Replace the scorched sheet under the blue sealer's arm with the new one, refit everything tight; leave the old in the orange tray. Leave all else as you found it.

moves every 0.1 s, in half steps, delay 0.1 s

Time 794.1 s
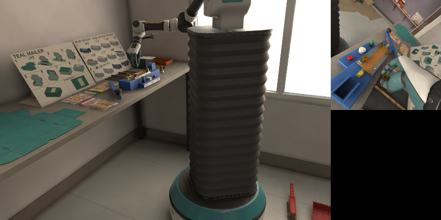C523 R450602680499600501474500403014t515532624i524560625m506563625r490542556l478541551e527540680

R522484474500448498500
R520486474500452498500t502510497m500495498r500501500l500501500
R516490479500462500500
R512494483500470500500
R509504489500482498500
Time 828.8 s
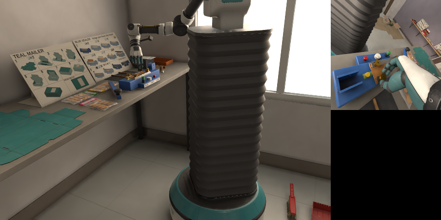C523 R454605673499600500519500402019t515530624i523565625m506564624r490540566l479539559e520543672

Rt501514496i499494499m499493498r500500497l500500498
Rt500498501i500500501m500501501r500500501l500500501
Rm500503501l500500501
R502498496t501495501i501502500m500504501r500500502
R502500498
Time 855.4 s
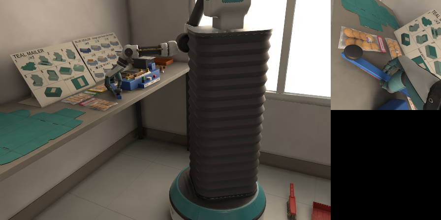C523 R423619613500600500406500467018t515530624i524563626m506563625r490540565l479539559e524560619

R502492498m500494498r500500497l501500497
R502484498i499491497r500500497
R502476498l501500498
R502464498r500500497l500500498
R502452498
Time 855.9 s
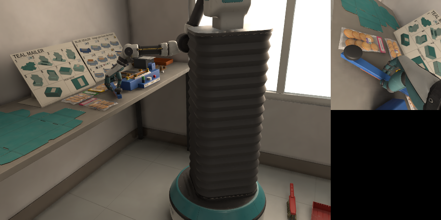C523 R424617613500600500406501467017t515531624i524562626m507563625r490540561l480539555e525561619

R500450500r500501497l500500498
R500458500
R500472500
R500484498r499501499l500501499
R502492498
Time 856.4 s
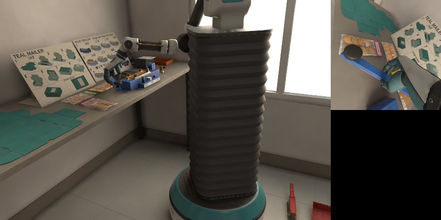C523 R423608613500600500406500467017t515530624i524562626m507563625r491541558l479539553e525560619

hold
Rr500501499l500501499
hold
hold
R502472500r500501499l500501499
R504450502500502500500
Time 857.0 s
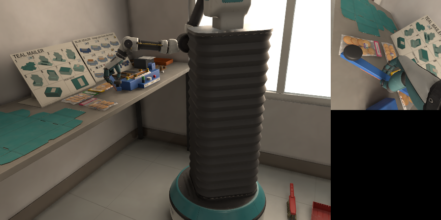C523 R424608613500600500406501467017t515530624i524562626m507563625r490542556l478541551e525560619

R511440515500510500500
R522446528500518496500
R530462541500524496500
R537476552501530494500
R544488566501538492500
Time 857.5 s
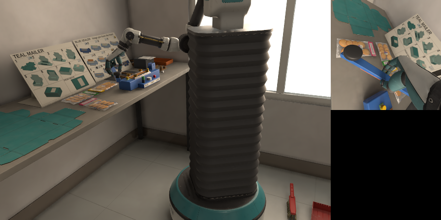C523 R428597619502600500402502479017t515530624i524562626m507563625r490543556l478542550e529562622

R551488577503546492500
R555488581501550492500
R557486582501550492500
R555484583499548492500
R553484583499548492500
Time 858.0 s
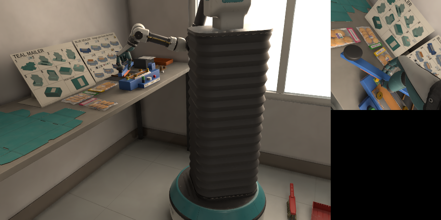C523 R441594639508600498402509519017t515530624i524562626m507563625r490543556l478542550e539565634

R546486572499542494500
R538490562499536494500
R530494545499528494500
R523498534500522496500
R516508518500512498500
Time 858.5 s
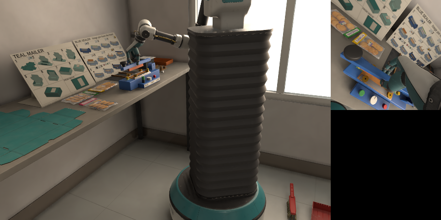C523 R451593655512599493414514549017t515530624i524562626m507563625r490543556l478542550e544563647

R509514507
R504512500500502498500
hold
hold
hold
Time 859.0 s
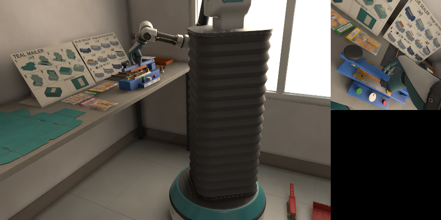C523 R453596657513599492416515552017t515530624i524562626m507563625r490543556l478542550e546563648

hold
hold
R500498498
Rt503514496m499493497
hold
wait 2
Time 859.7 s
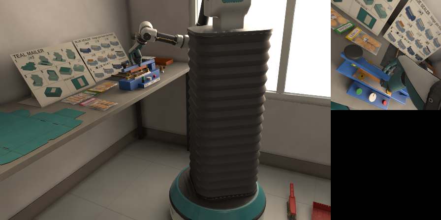C523 R453596657513599492416515552017t516530624i524562626m506563625r490543556l478542550e546563648

hold
hold
R500500496
R500506496502498500500
R498510498502496500500
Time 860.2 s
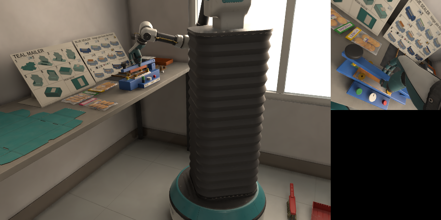C523 R452596657513599492416515552017t516530624i524562626m506563625r490543556l478542550e546563647

R498508500
R496502502
R494498501
R494498501502500502500
R496500500502500504500
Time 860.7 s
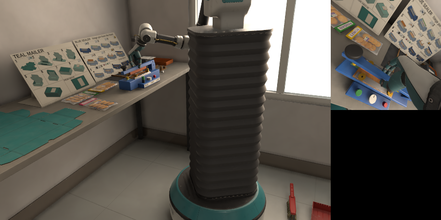C523 R451599657513599493415515551017t516530624i524562626m506563625r490543556l478542550e545563647

R500500496503500506500
R504502496503500506500
R507502495505500511500
R507502495509500515500t501514496m500495498
R507500495509500515500
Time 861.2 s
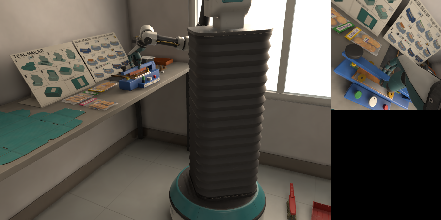C523 R451600657506600497414507551017t516530624i524562626m506563625r490543556l478542550e550564645

R507500495507500513500
R504498496505500509500
R502498496
hold
hold
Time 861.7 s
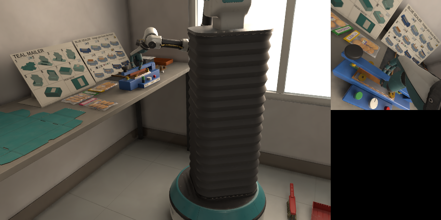C523 R452601657499600501414498551017t516530624i524562626m506563625r490543556l478542550e553565643

hold
hold
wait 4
R500502498500500496500
R500506500499500494500
R500508500t500514496
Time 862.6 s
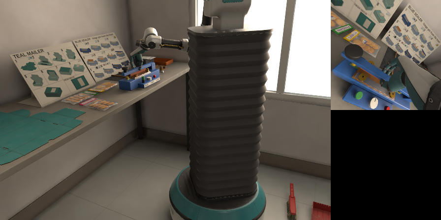C523 R452602657501600501414501551017t516530624i524562626m506563625r490543556l478542550e553565643

R500504502498498498500
R502500502
R504498504500500498500t500510497i499493498m500496498
Rt500504499i500498499m500499499
Rt500499500i500501500m500501500
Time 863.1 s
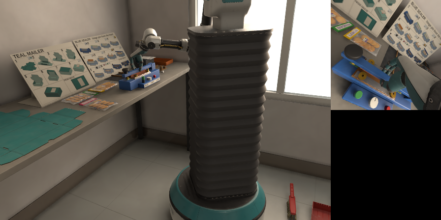C523 R452603657503600500414502551018t516530624i524563626m506563625r490543556l478542550e552565644

Rt500497500i500503500m500503500
Rt499495500i500505500m500505500
Rt499488499i499513499m500512500r500500503l500498504
Rt499491500i499510500m500509501r500499503l500499503
Rt500494500m500506500r500498507l501498506
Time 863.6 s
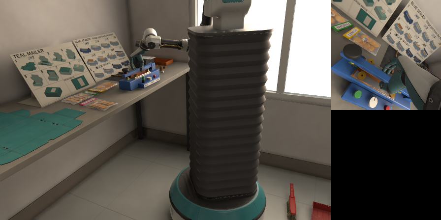C523 R453603658503600500414502551039t515520624i524574625m506574625r490542558l478540553e552565644

Ri500501500r500499503l501499502
Rl501498503
Rr500500502l501499503
hold
Rl500500502
